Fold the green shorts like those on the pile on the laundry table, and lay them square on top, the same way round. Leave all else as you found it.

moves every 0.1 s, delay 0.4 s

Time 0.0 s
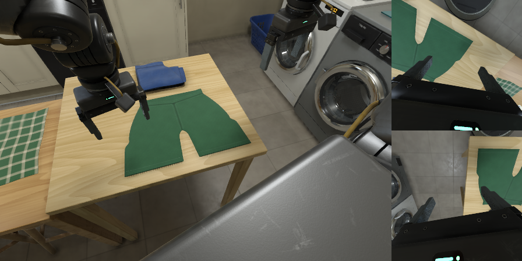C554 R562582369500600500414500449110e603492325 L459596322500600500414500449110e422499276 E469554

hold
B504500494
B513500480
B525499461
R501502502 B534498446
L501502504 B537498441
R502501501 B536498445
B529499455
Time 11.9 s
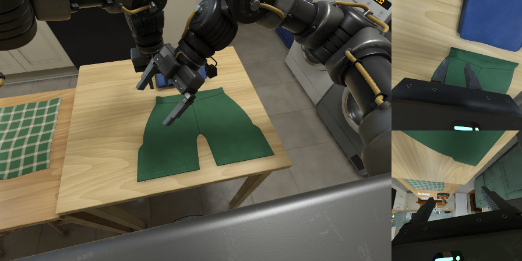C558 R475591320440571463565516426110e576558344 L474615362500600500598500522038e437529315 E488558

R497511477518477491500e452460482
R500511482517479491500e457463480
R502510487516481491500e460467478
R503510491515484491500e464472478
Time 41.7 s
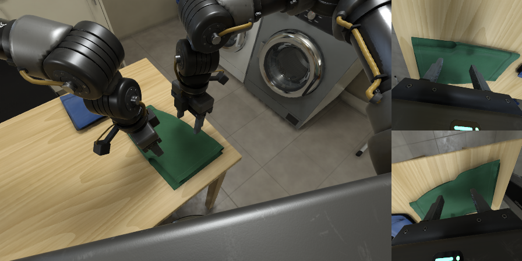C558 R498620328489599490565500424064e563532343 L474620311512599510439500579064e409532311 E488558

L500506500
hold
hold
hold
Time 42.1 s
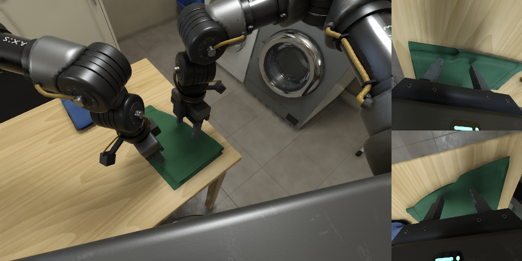C558 R497627328489599490564499423064e561537344 L474627309512599510437500578064e410538312 E488558

R500501500
R500502499 L500501500
R500503499 L501503500
R500503499 L501503500
R499503500 L500503500
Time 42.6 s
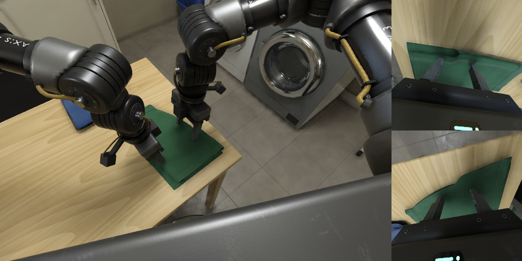C558 R497627328488599490564500423064e561537344 L474627309512599510437500578064e410537312 E488558

R499503500 L500503500
R500503500 L500503500
R500503499 L501503500
R500503499 L501503500
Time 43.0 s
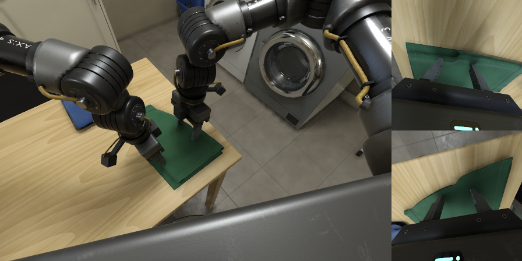C558 R497628328488599490564500423064e561538344 L474628309512599510437500578064e410538312 E488558

R499503499 L501503500
R499503500 L500503500
R499503500 L500503500
R500504500 L500503500
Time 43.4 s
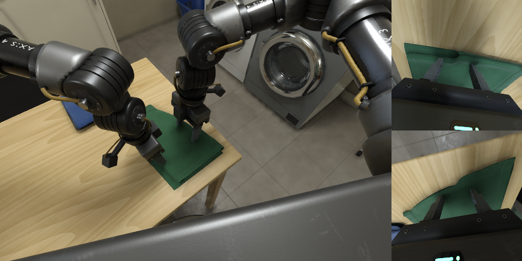C558 R497629328488599490564500423064e561539344 L474629309512599510437500578064e411539312 E488558

R500504499 L500503500
R500503499 L500503500
R500503500 L501503501
R500503500 L501503501
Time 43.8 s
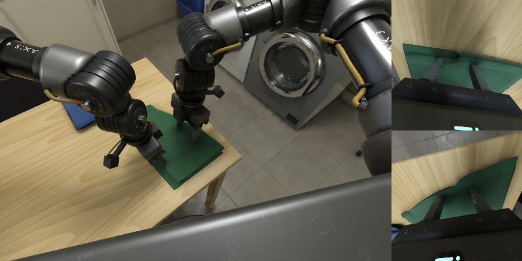C558 R496630327488599490564499423064e560540344 L475630309512599510437500578064e411540313 E488558

R500503500500501500500
hold
hold
L500503500
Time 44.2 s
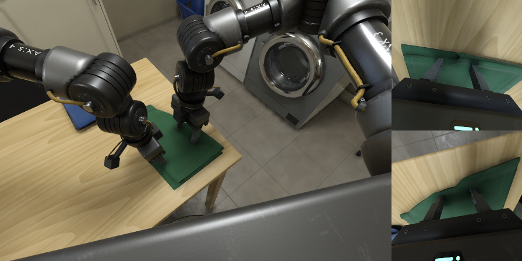C558 R496632327488599490564500423064e560541344 L475631309512599510437500578064e411541313 E488558

hold
hold
R500503500500500500496 L500502500499500500496
hold
L500503500
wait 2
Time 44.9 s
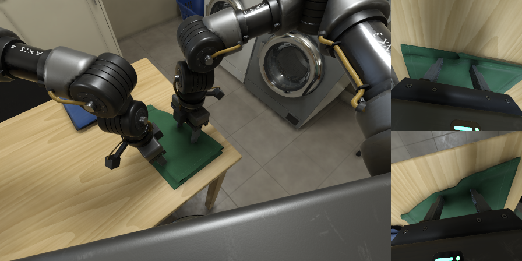C558 R496632328488599490563500422064e560541344 L475632310512599510437499578064e411542313 E488558

hold
R500503500500500500496 L500503500500500499496
hold
hold
hold
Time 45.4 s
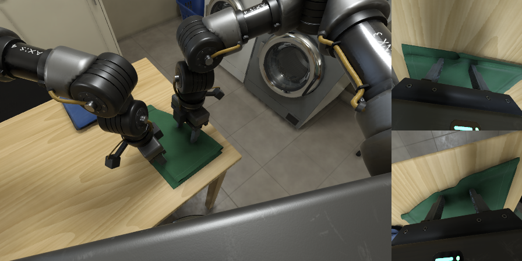C558 R496632327489599490563500422060e560541344 L475632310511599510437499577060e411541313 E488558

R500502500500500501496 L500503500499500500496
hold
R499503500500500500497 L500503500499500500497
hold
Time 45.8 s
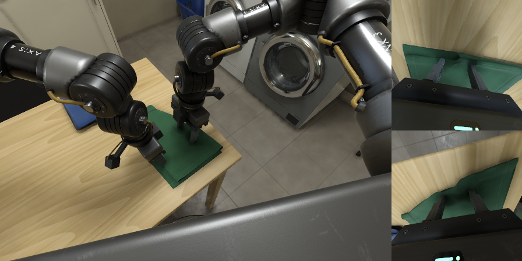C558 R496632327489599490563500422056e560541344 L475632310512599510437499577056e411542313 E488558

R500503500500500500497 L500503500500500500497
hold
hold
hold
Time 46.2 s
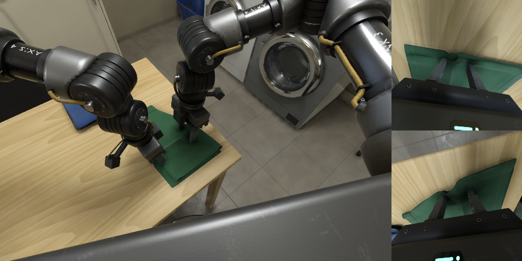C558 R496632327488599490563500422050e560541344 L475632310512599510437500577050e411542313 E488558

R500503500500500500497 L500503499499500499497
hold
R500503500500500500497
L500503500499500500497
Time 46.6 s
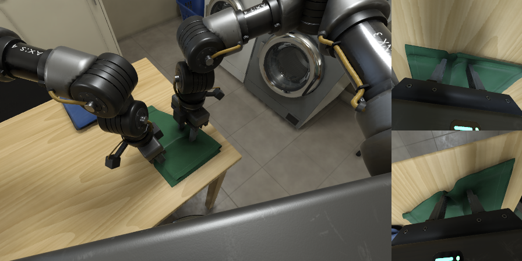C558 R496632327488599491563500422047e560541344 L475632310511599510437499577047e411541313 E488558

R500503501500500500497 L500503500499500500496
hold
L500503499500500500497
hold
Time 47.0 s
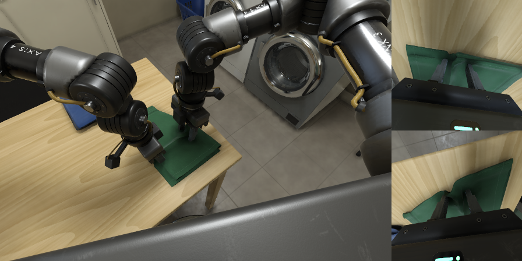C558 R496632327488599491563500422042e560541344 L475632310512599510437500577044e411542313 E488558

R500503500500500500497 L500503500500500500497
L500503500
L500503500499500499500
hold
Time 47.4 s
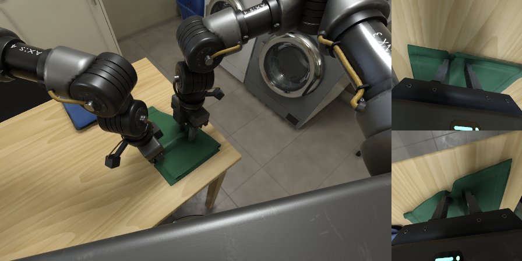C558 R496632327488599490563500422039e560541344 L475632310512599510437499577038e411542313 E488558

R500503500500500500496 L500503500499500500497
hold
R500503501500500501497 L500503500500500500497
hold
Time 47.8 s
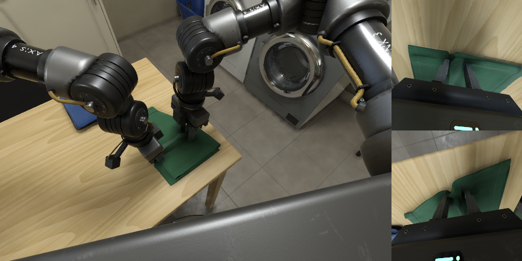C558 R496632327489599491563500422036e560541344 L475632310512599510437499577036e411542313 E488558

R500503500499500500497 L500503499499500499497
hold
hold
L500504500500500500500
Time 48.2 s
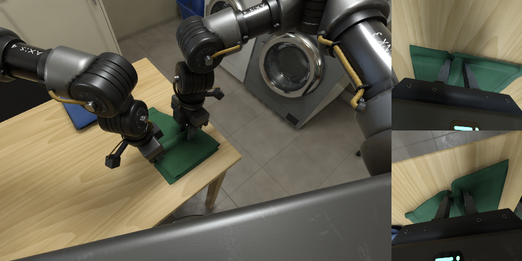C558 R496632327488599491563500422030e560541344 L475632310512599510437499577030e411542313 E488558

R500503500500500500497 L500503500500500500496
R500503501500500500497
R500503501500500500497
hold
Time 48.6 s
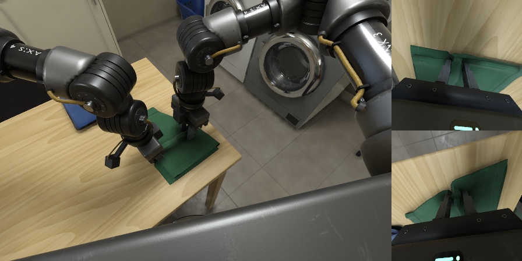C558 R496632327488599490563499422028e560541344 L475632310512599510437500577028e411542313 E488558

R500504500500500500497 L500504499499500500496
R500503500
L500503499
hold
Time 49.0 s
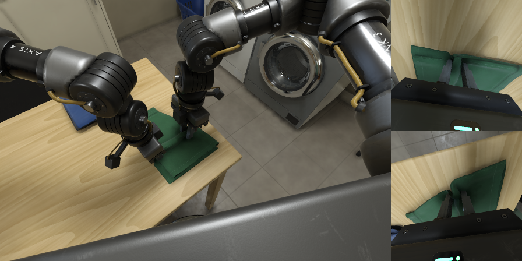C558 R496632327488599490563499422023e560541344 L475632310512599510437499577024e411542313 E488558

R500503500500499500496 L500503499500500500495
hold
hold
hold
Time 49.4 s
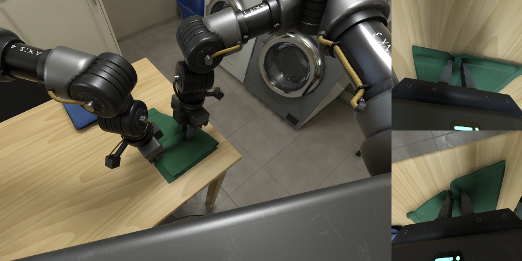C558 R496632327488599490563500422021e560541344 L475632310512599510437500577021e411542313 E488558

R500503500500500500495 L500503500499500500496
hold
hold
hold
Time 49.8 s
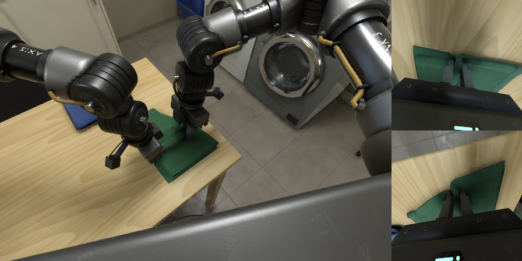C558 R496632327488599490564500423017e560541344 L475632310512599511437499577016e411542313 E488558

R500503501500500500495 L500504500500500499496
hold
L500503500
L500503500499500500500
R501504500500500500497 L500503500499500500496
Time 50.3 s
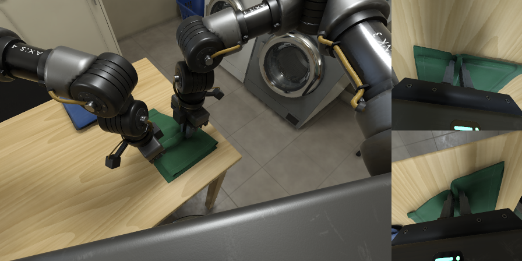C558 R496632327488599490563500423014e560541344 L475632310511599510436499577013e411542313 E488558

L500503500499500500504
R501503500 L500503500500500500505
hold
L500503500500500500490
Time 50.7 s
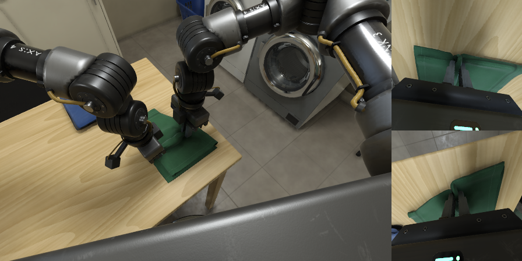C558 R496632327488599490563500423010e560541344 L475632310512599510436500577011e411542313 E488558

hold
hold
hold
L500504500
